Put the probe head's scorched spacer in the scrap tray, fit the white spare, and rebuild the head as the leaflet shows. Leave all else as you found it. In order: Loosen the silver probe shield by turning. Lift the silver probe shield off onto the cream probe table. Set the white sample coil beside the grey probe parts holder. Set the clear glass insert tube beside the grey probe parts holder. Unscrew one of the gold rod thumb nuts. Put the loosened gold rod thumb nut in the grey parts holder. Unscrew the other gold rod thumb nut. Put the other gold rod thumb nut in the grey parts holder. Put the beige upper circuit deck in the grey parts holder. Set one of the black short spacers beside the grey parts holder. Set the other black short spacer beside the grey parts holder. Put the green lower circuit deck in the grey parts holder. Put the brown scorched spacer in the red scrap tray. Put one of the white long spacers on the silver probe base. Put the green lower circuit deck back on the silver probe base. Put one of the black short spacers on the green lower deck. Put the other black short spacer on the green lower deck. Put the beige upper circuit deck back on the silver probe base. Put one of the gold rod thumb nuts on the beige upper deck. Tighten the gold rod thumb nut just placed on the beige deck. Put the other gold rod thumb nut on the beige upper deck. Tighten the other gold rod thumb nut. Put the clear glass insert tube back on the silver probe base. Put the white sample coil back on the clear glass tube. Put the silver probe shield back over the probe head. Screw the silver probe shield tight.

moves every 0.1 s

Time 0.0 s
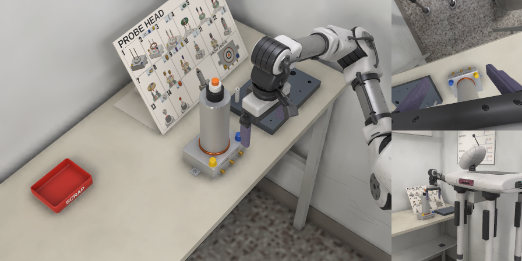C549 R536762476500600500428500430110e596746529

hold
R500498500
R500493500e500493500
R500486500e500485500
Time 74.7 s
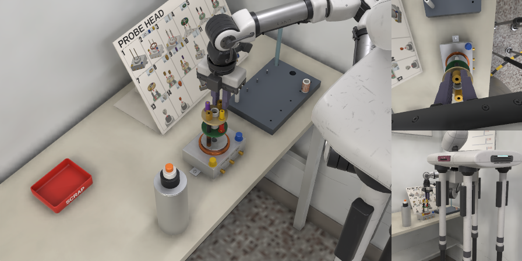C549 R512772506500600500590500457017e600711527

R500500500500440500500
R500500500500440500500
R500500499500440500500
R500500500500440500500
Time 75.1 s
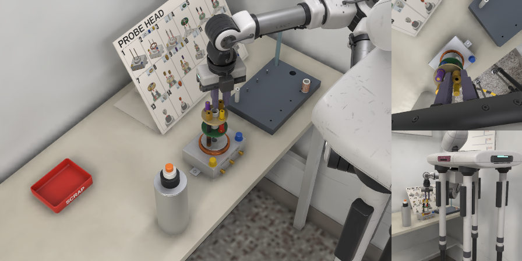C549 R512772506500600500590500543017e599720530

R500500500500439500500e497522505
R501500500500439500500
R501500500500440500500e499502500
R501500500500440500500
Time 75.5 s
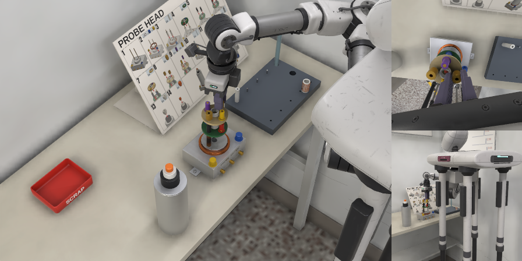C549 R512772506500600500534500594017e598726531

R501500500500439500500e500505501
R501500500500439500500e500496499
R501499501500440500500
R501499501500440500500e499503500
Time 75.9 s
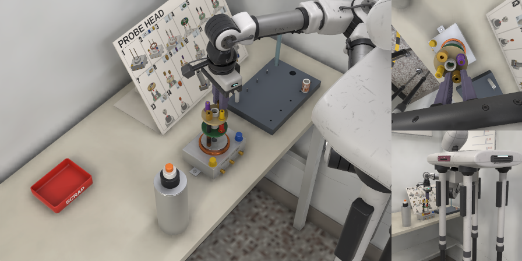C549 R512772506500600500448500585017e598726532

R501499501500440500500e501496499
R501498501501440500500
R501499501501440500500e501495499
R501499501500439500500e501496499
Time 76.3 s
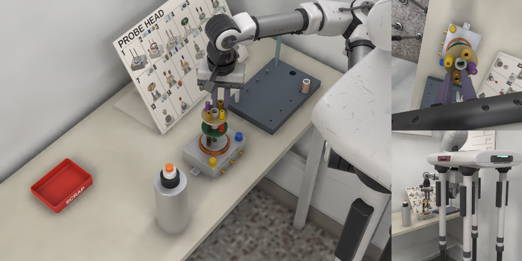C549 R512771506500600500400500502017e598726531

R501499501500439500500
R501499502500440500500e500497499
R500499502500440500500e501495499
R500499501501440500500
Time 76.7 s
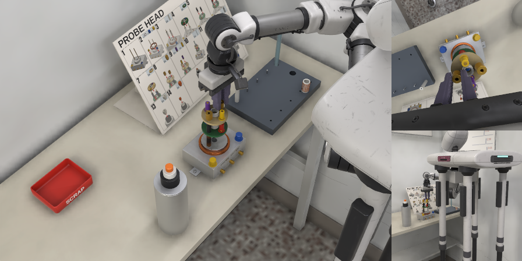C549 R512771506500600500436500424017e598726531

R500499501501440500500
R500499501500443500515
R500499501500464500506
R500499501500487500500
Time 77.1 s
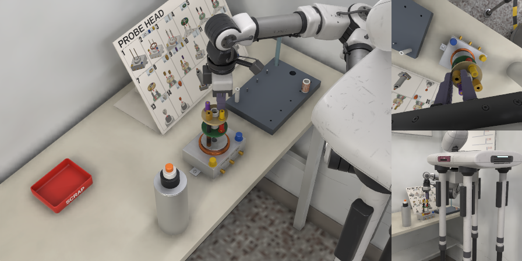C549 R512771506500600500505500400017e596732532

hold
hold
hold
R500500500500504500500
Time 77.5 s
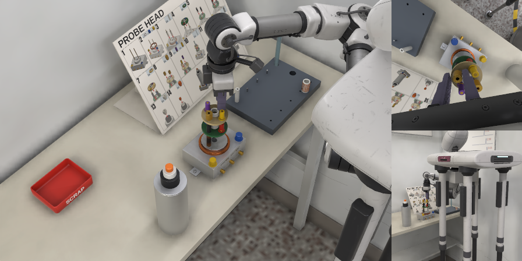C549 R512771506500600500506500400023e596732532

R500498500500523500500
R500496499500544500500
R500496499501555500500
R500498500500557500500
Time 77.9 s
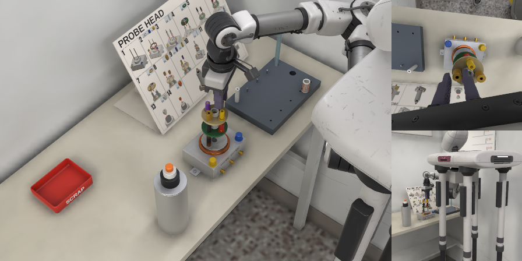C549 R512770506500600500454500411023e597726532

R501500500500557500500
R500501500500556500500
R500500500500556500500
R500500500500557500500
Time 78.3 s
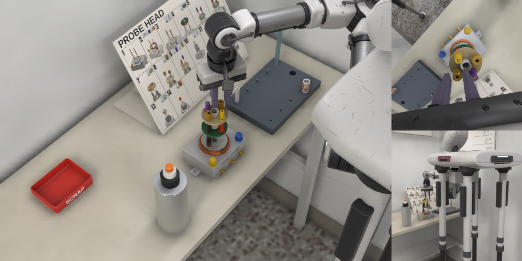C549 R512770506501600500403501474023e599719530

R500500500500557501500
R500500500500557501500
R500501500500557500500
R499502499500556500500e500492498
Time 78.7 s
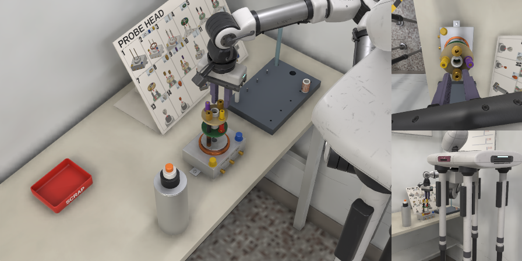C549 R512770506500600500416500555023e600710527

R499503500500556500500
R500503500500553500489e500497499
R500502500500535500500
R500501500500515500500
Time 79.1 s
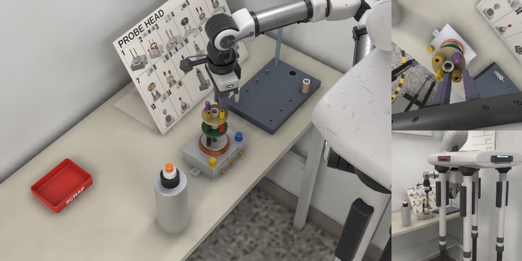C549 R512771506500600500472500596018e600709527

R500500500500504500500
hold
hold
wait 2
R500500500500477500500
